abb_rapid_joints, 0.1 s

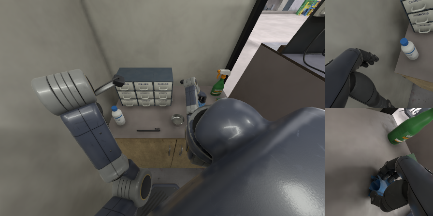R joints 60 37 -13 71 -25 -89 47, 319 -665 16, -13 5 -99, -20 -98 -2, 32, tips 17 31 122, 21 74 124, 4 83 124, -13 84 121, -27 82 111. L joints -66 62 22 99 -54 -115 7, 423 -61 281, 0 0 -100, -100 0 0, 96, tips 15 12 123, 21 -106 124, 4 -106 125, -13 -107 122, -28 -104 102. Torso joints 573. Head -45 48. Camera 88 -58 612, 47 -47 -75, -71 -71 0
T_ROB_R: MoveAbsJ [59.7,36.8,-12.6,70.8,-24.7,-89.2,47.2], vmax, fine, tool0;
T_ROB_R: g_MoveTo 32.5;
T_ROB_R: Set_thumb [16.6,31.1,121.9];
T_ROB_R: Set_index [20.6,74.4,124.4];
T_ROB_R: Set_middle [3.8,82.7,124.3];
T_ROB_R: Set_ring [-12.6,84.0,121.4];
T_ROB_R: Set_little [-26.7,82.5,111.0];
T_ROB_L: MoveAbsJ [-65.5,62.4,22.0,98.6,-53.9,-115.4,7.1], vmax, fine, tool0;
T_ROB_L: g_MoveTo 96.0;
T_ROB_L: Set_thumb [15.0,12.0,123.1];
T_ROB_L: Set_index [21.1,-105.7,124.2];
T_ROB_L: Set_middle [4.0,-106.2,125.3];
T_ROB_L: Set_ring [-12.6,-106.9,121.5];
T_ROB_L: Set_little [-28.2,-104.4,102.2];
Set_torso [573.0];
Set_head [-44.9,48.1];

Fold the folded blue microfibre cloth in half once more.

T_ROB_R: MoveAbsJ [59.4,36.7,-12.6,71.0,-25.0,-89.7,47.9], vmax, fine, tool0;
T_ROB_R: g_MoveTo 6.7;
T_ROB_R: Set_thumb [16.6,43.1,117.9];
T_ROB_R: Set_index [20.5,62.3,122.6];
T_ROB_R: Set_middle [3.8,69.7,123.3];
T_ROB_R: Set_ring [-12.6,71.0,121.4];
T_ROB_R: Set_little [-27.7,73.4,108.9];
